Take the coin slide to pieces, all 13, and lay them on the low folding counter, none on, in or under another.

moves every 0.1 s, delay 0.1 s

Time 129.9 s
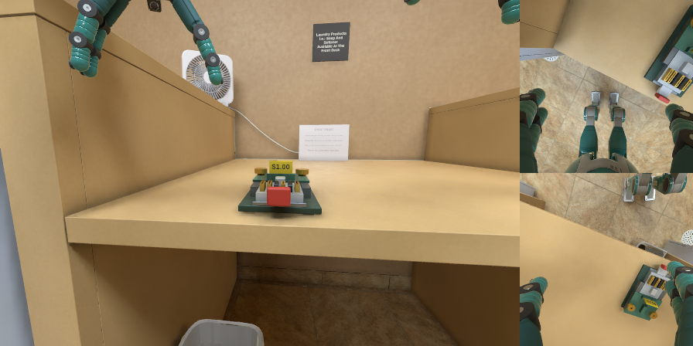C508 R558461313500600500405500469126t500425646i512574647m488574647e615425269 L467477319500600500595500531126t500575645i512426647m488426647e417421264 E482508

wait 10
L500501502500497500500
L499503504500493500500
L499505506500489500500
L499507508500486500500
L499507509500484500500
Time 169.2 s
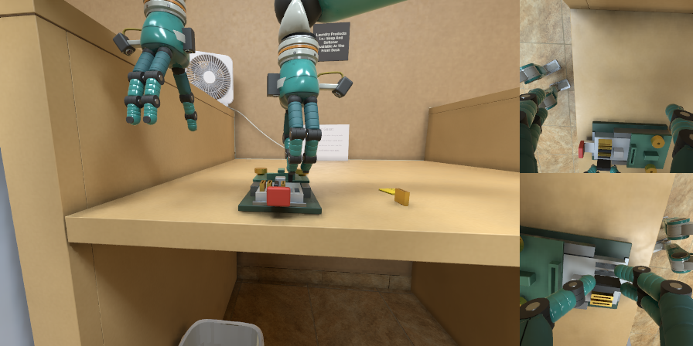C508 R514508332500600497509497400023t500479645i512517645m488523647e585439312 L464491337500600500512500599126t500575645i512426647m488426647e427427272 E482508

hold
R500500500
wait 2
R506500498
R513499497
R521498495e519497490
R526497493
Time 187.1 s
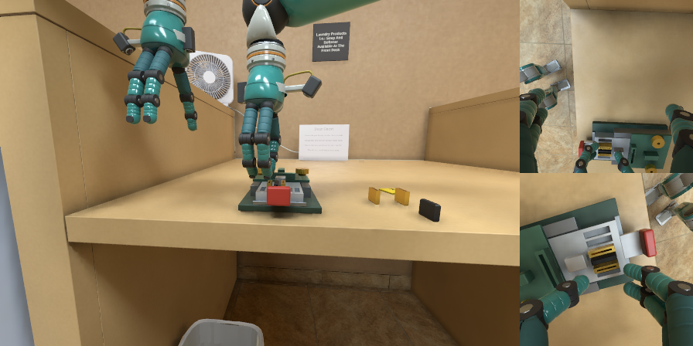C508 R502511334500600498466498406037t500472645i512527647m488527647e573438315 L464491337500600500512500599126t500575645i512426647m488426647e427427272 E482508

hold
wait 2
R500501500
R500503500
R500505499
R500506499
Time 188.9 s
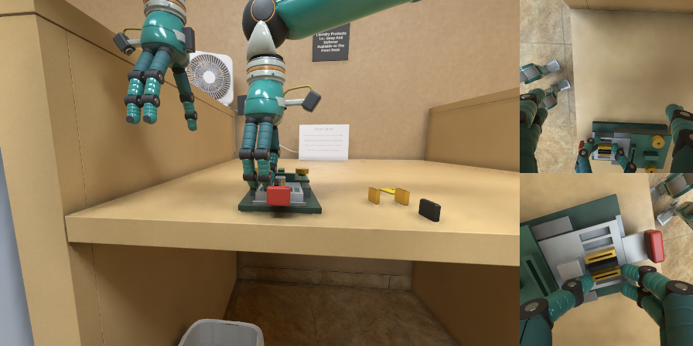C508 R502515334500600499467499406027t500478646i512523647m488522646e573440316 L464491337500600500512500599126t500575645i512426647m488426647e427427272 E482508

R500500500t500501500m500499500
Rt500505499i500498500m500499500
Rt500509498i500495499m500498499
hold
Ri500493498m500497499
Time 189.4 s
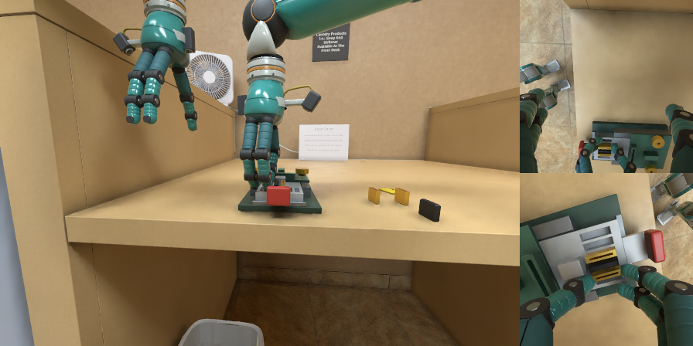C508 R502515334500600499466499406024t500479645i512523647m488518646e573440316 L464491337500600500512500599126t500575645i512426647m488426647e427427272 E482508

hold
R500498499
R500495499
R500493500
R500492500
R500492500
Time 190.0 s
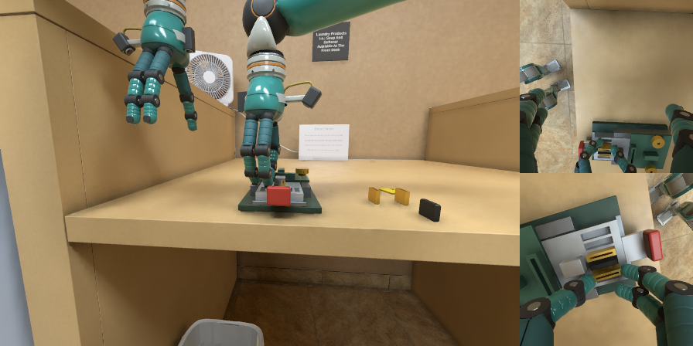C508 R502513334500600499467499406022t500480645i512523647m488516645e573439315 L464491337500600500512500599126t500575645i512426647m488426647e427427272 E482508

R500492500
R500492500
R500493500
R499494500
R499495500
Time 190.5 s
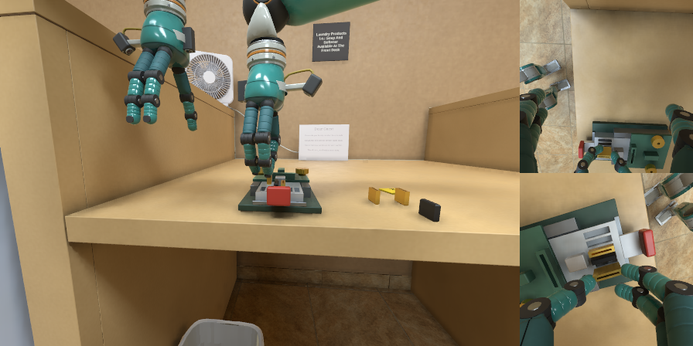C508 R502509334500600499466498406022t500480645i512524647m488516645e573438315 L464491337500600500512500599126t500575645i512426647m488426647e427427272 E482508

R500496500
hold
R500499500
hold
hold
R507499498
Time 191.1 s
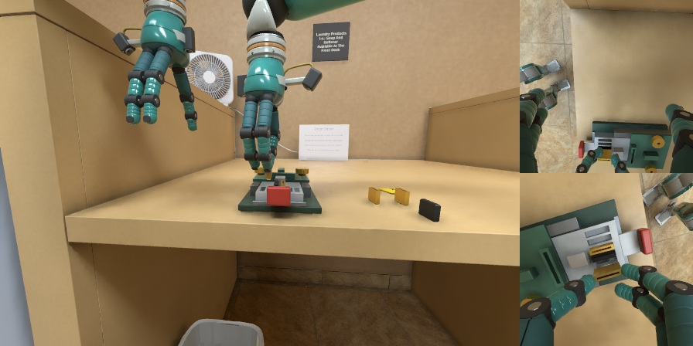C508 R502507334500600499467499406022t500480645i512524647m488516645e573437314 L464491337500600500512500599126t500575645i512426647m488426647e427427272 E482508

R514499496
R522498494
R528498493
R531498492e528497488
R531498491
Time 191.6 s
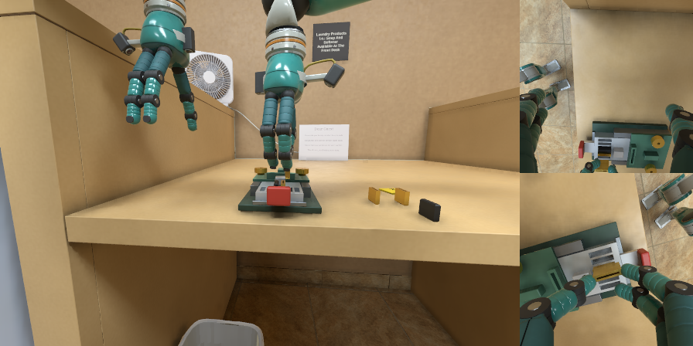C508 R511507332499600499466499406022t500480645i512524647m488516645e582437312 L464491337500600500512500599126t500575645i512426647m488426647e427427272 E482508

R530498491
R531501492
R530504492
R530507492
R529508492
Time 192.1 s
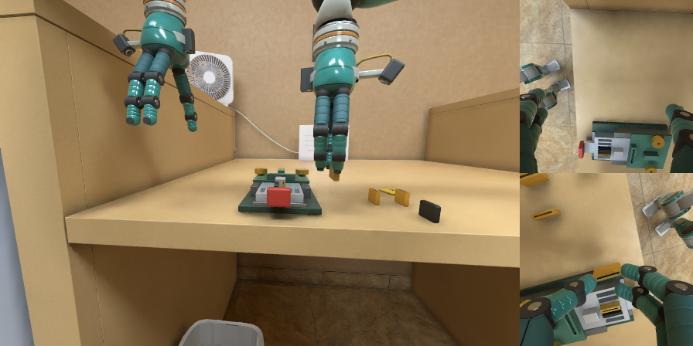C508 R528507327499600499466499406022t500480645i512524647m488516645e598439304 L464491337500600500512500599126t500575645i512426647m488426647e427427272 E482508

R529509492
R529510492499500499500
R528511493
R520512495
R512514497
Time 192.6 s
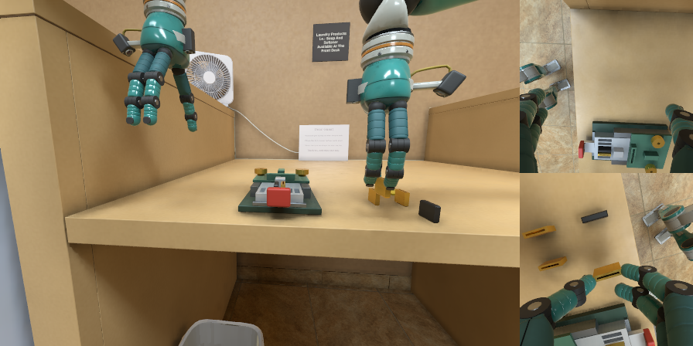C508 R543513323500600498467498406022t500480645i512524647m488516645e611444295 L464491337500600500512500599126t500575645i512426647m488426647e427427272 E482508

R505513498
R501511499
R500508500
R500505500
R500503501
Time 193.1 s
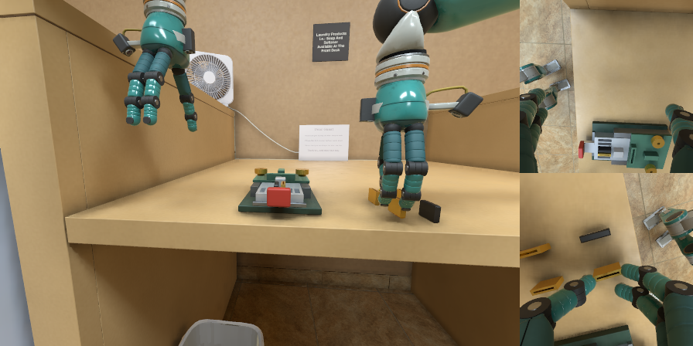C508 R546519322500600498467498406022t500480645i512524647m488516645e614446294 L464491337500600500512500599126t500575645i512426647m488426647e427427272 E482508

R500502500
R500501500
Rt500504499i500494498
Rt500501500i500498500
Rt500499500i500501500m500501500
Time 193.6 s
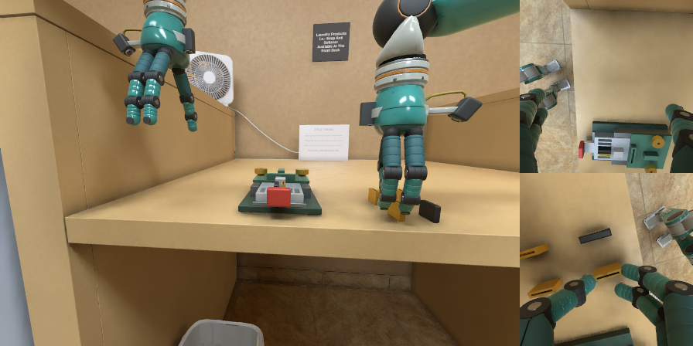C508 R546520322500600498467498406022t500480645i512524647m488516645e614446294 L464491337500600500512500599126t500575645i512426647m488426647e427427272 E482508

Rt500498500i500502500m500503500
Rt500498500i500502500
hold
Rt500496500i500503500m500504501
Ri500500499m500505501
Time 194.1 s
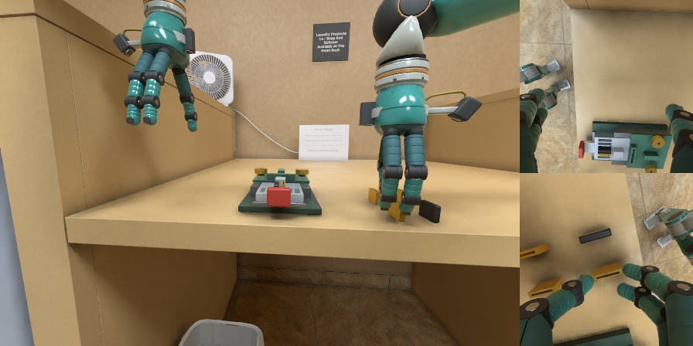C508 R546520322500600498467498406028t500477646i512526647m488519645e614446294 L464491337500600500512500599126t500575645i512426647m488426647e427427272 E482508

Ri500499500
Ri500498500m500503501
Rt500496500i500502500m500506501
Ri500503500
Rm500504500
hold
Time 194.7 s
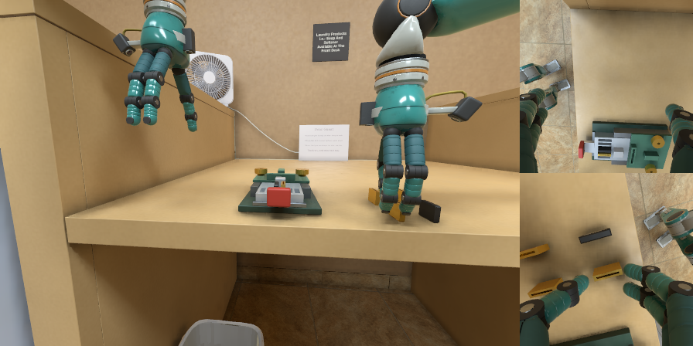C508 R546520322500600498467498406038t500471646i512527647m488527647e614446294 L464491337500600500512500599126t500575645i512426647m488426647e427427272 E482508

hold
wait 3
R500494500
R499487500500499500500i500499500m500499500
R493483501501497500500
R487483503500495500500t500501500e491491506
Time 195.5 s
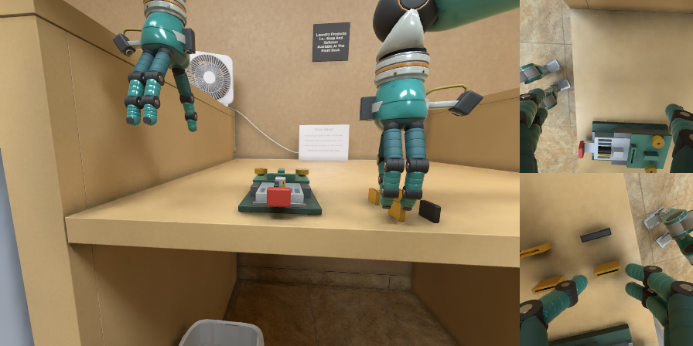C508 R546517322500600498467498406041t500470646i512529647m488529647e614445293 L464491337500600500512500599126t500575645i512426647m488426647e427427272 E482508

R481485506500492500500t500505499i500497499m500497499
R476488508500490500500t500504500i500496500m500496500
R474490508501489500500t500503499i500497499m500497499
R474491508501490500500t500503500i500498500m500498500
R473492508500490501500
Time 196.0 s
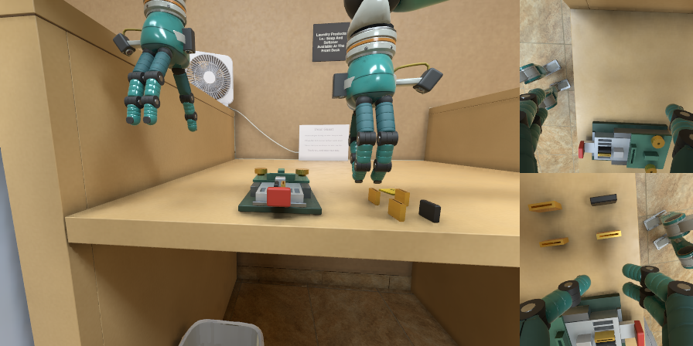C508 R536510325500600499482499402033t500474645i512525646m488525646e605441300 L464491337500600500512500599126t500575645i512426647m488426647e427427272 E482508

R473494509500490501500t500505499i500497500m500497500
R472497509501490500500t500503500i500496500m500496500e474493514
R472500508501490500500t500504500i500496500m500496500
R472501508500490500500t500503501i500496501m500496501
R473502508500491500500t500504500i500496500m500496500
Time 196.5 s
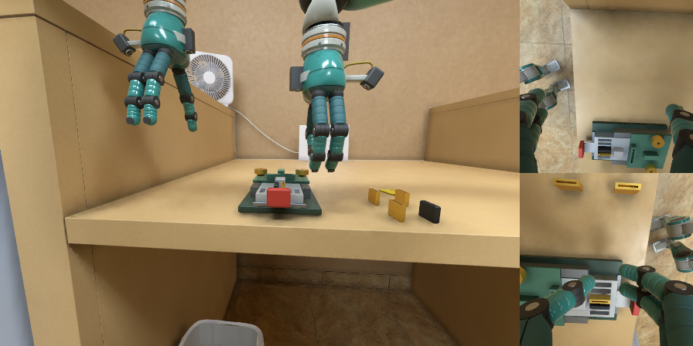C508 R521507330500600500501500400024t500479645i512521646m488521646e591438308 L464491337500600500512500599126t500575645i512426647m488426647e427427272 E482508

R478503506501493501500t500501500i500499500m500499500
R485505504501495501500t500504499i500497499m500497499
R493507502t500501500i500498500m500498500
R498509501t500502499
Rt500505498i500496499m500496499
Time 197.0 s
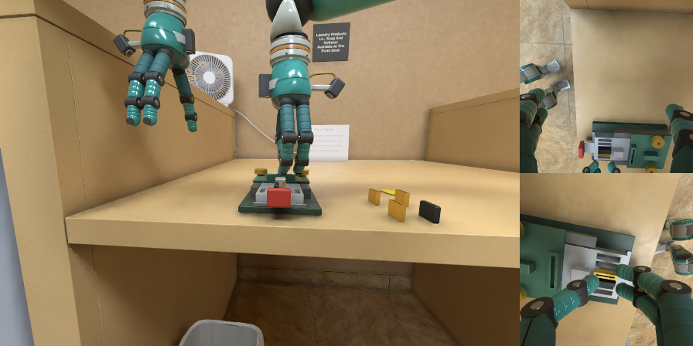C508 R511509332500600500512500401016t500484645i512517646m488517646e582439312 L464492337500600500512500599126t500575645i512426647m488426647e427427272 E482508

R500502500t500499500i500499500m500499500
Rt500498501
hold
Rt500498501i500501500m500501500
R500500499501500500500
R500501499503501500500t500498500i500502500m500502500
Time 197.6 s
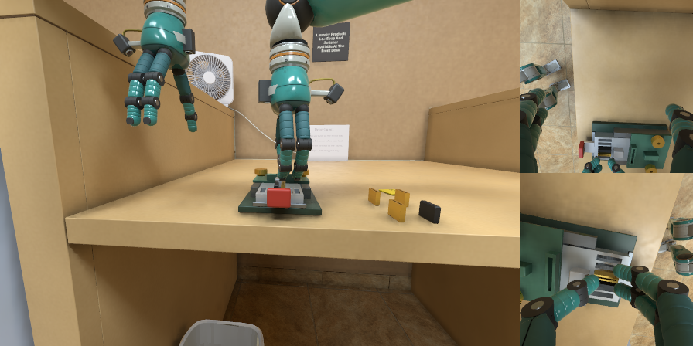C508 R511511332500600500512500401015t500483645i512516646m488516646e582440313 L464492337500600500512500599126t500575645i512426647m488426647e427427272 E482508

R500502499505501500500
R501503498506501501500
R501503497507501501500t500499500i500501500
R500502497507501501500i500501500m500501500
R500502498505501501500
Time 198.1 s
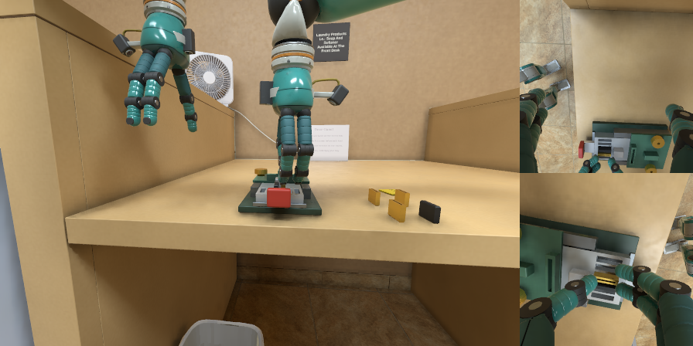C508 R511512332499600509510509401019t500481645i512517646m488517646e584439312 L464492337500600500512500599126t500575645i512426647m488426647e427427272 E482508

R500502498504500500500e500496498
R500503499
R500502500501500500500
hold
hold
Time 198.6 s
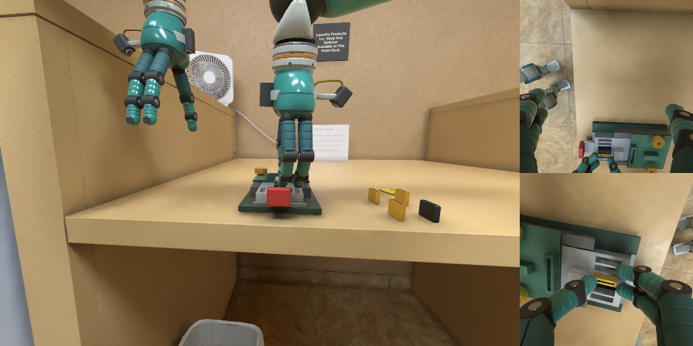C508 R511513331498599516510516402020t500481645i512518646m488518646e584438311 L464491337500600500512500599126t500575645i512426647m488426647e427427272 E482508

hold
R500501500
R500502499
R500503499
hold
R500501500
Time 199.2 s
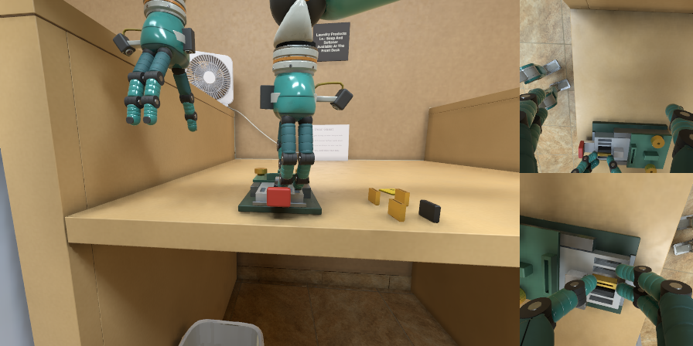C508 R511514331498599516509516402020t500481645i512518646m488518646e584438311 L464491337500600500512500599126t500575645i512426647m488426647e427427272 E482508

hold
Rt500499500
hold
Rt500503500i500496500m500496500
hold
Rt500504500i500496500m500495500
Rt500501500i500500499m500499500
Rt500504498i500498499m500496498
hold
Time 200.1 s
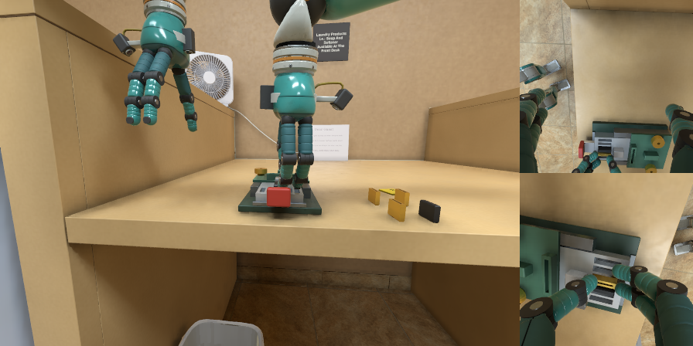C508 R511514331498599516509516402017t500482646i512514646m488517647e584438311 L464491337500600500512500599126t500575645i512426647m488426647e427427272 E482508

Rt500505499i500498500
hold
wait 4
R500500500
R500499500
R499498500
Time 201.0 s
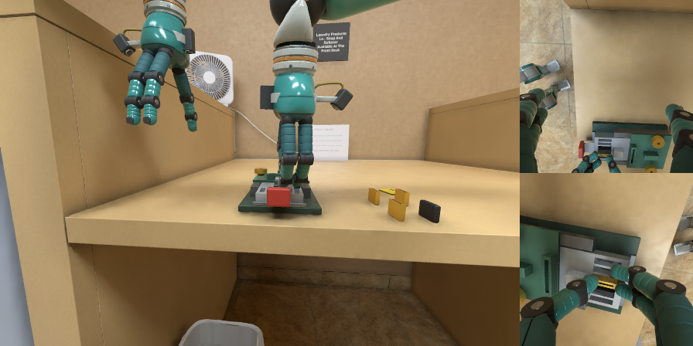C508 R511514331499599516509516402015t500482646i512512646m488517646e584438311 L464491337500600500512500599126t500575645i512426647m488426647e427427272 E482508

R499497500
R500496500
R500496500i500499500m500496499
R500497500
R500498500t500503499i500499500m500497500
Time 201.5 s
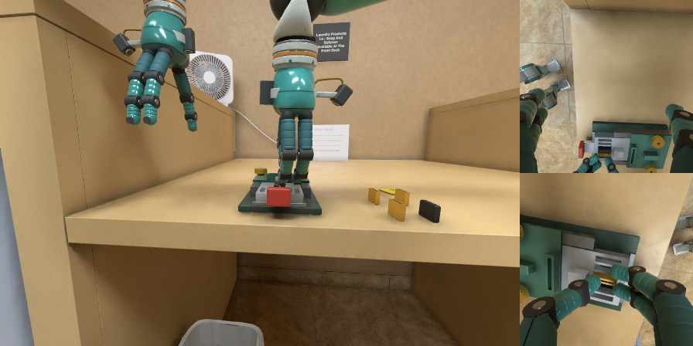C508 R511512331498599516509516402010t500486645i512512646m488514645e584438311 L464491337500600500512500599126t500575645i512426647m488426647e427427272 E482508

R500498500i500499500
Rt500499501i500501501m500502501
Rt500502500i500499500m500499500
Rt500500501i500501500m500501500
Rt500503499i500498499m500498500
Rt500499501i500501501m500500501
Ri500501501
R500499500t500498501
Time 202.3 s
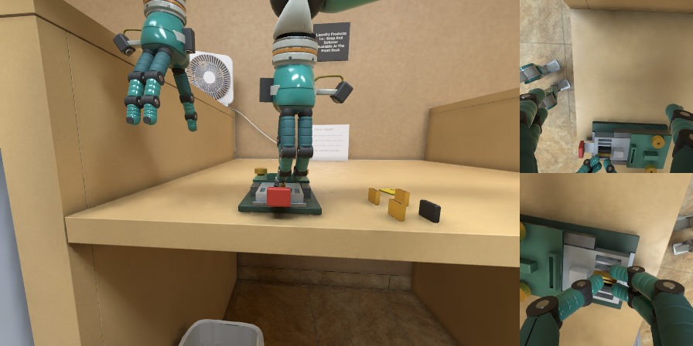C508 R511512331498599516509516402007t500488645i512512646m488512646e584438311 L464491337500600500512500599126t500575645i512426647m488426647e427427272 E482508

R500498500500497500500
R500496500500493500500t500499500i500501500m500501500
R500494500501489501500
R500493500501487501500
R500495499501486501500
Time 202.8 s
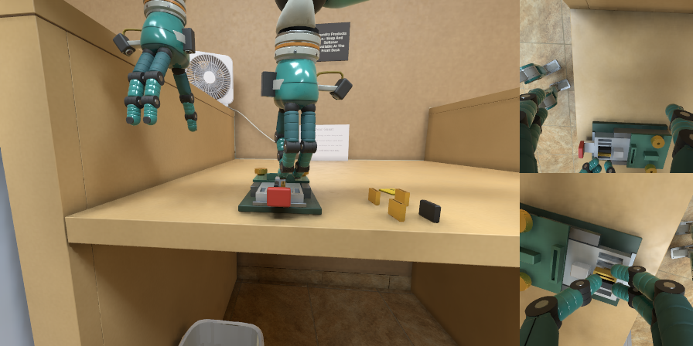C508 R511509331496599516521517404009t500486646i512513647m488513647e585438310 L464491337500600500512500599126t500575645i512426647m488426647e427427272 E482508

R500498498501485501500
R500500498501484501500
R500500498501484500500
R499500498501485500500e504499497
R499501498501485501500
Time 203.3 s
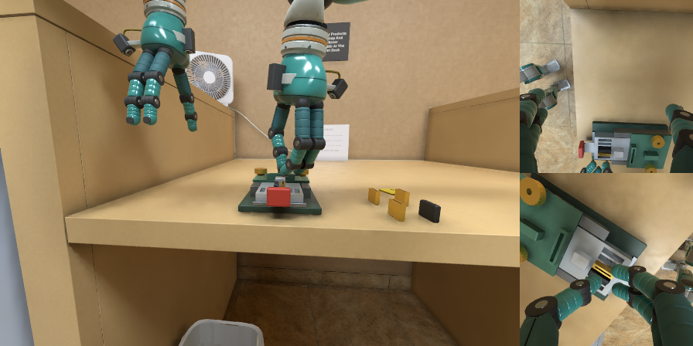C508 R511509330490598516547519414010t500486646i512513647m488513647e589439309 L464491337500600500512500599126t500575645i512426647m488426647e427427272 E482508

R500500497500485501500
R500500498500485501500
R499501498501485501500
R499501498501484501500i500499500m500499500
R500500498501484501500
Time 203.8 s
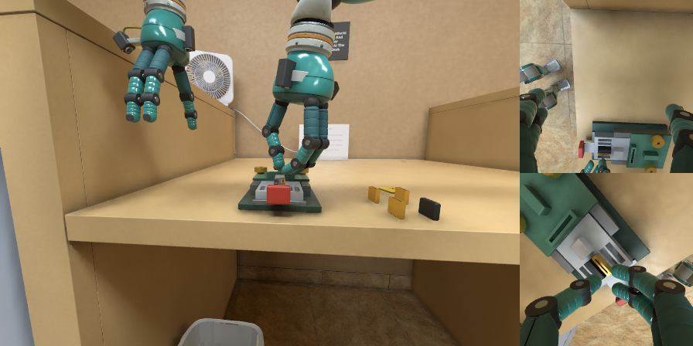C508 R510508329484598514569521431010t500486646i512513647m488513647e592439308 L464490337500600500512500599126t500575645i512426647m488426647e427427272 E482508

R500500498501485501500
R499501498501485501500
R499501499501485501500
R499500499501485501500e503499499
R499500498501485501500
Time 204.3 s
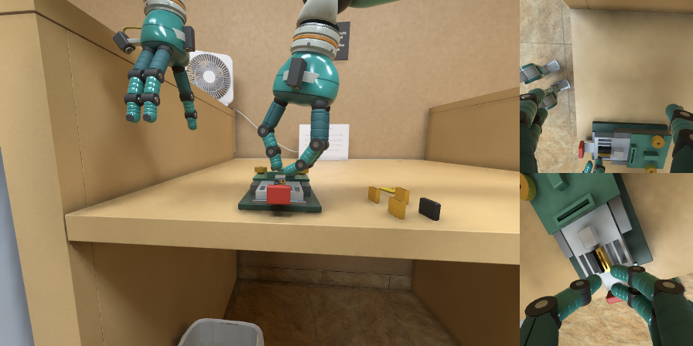C508 R510508328479597510586523454009t500486646i512512647m488512647e594441308 L464491337500600500512500599126t500575645i512426647m488426647e427427272 E482508

R499501498501485501500
R500503498500486500500
R500502499500488500500
R499504499501492501500
R499506500501496501500
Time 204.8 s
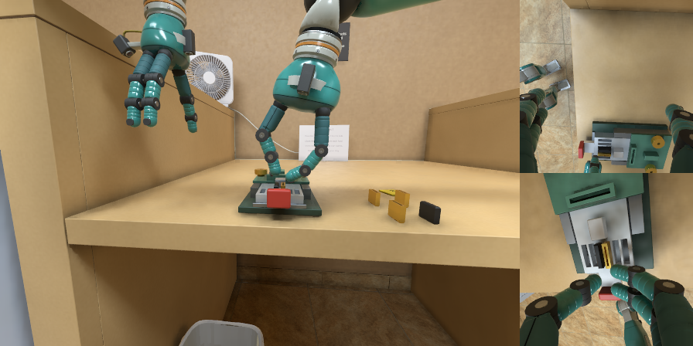C509 R509509328476597505594525478009t500486646i512512647m488512647e595442309 L464490338500600500512500599126t500575645i512426647m488426647e427426273 E482508

R500507500500499500500
R500506500
R500504500
hold
hold
